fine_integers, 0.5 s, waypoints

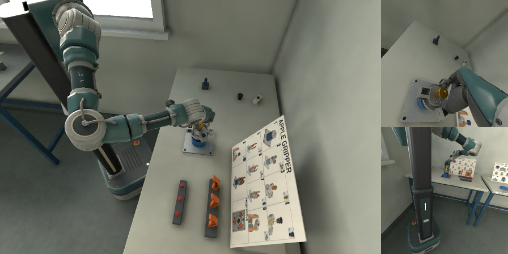R 350 -448 935, -1 0 -100, 85 52 -1, 13, tips 13 27 124, 15 66 125, 6 43 67, -10 40 60, -21 40 54. Base. Camera 26 -913 1653, 31 52 -79, 86 -52 -1
35009,-44803,93480,-15386,-27336,113,1254,1313,2688,12389,1500,6554,12478,647,4331,6728,-957,3996,5950,-2108,3955,5396,0,0,0

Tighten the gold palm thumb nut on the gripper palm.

35113,-44632,93480,-26483,-16755,37,13,1727,4869,11706,1784,4628,11794,653,4433,6276,-1051,4168,5680,-2108,4055,5196,1,0,4
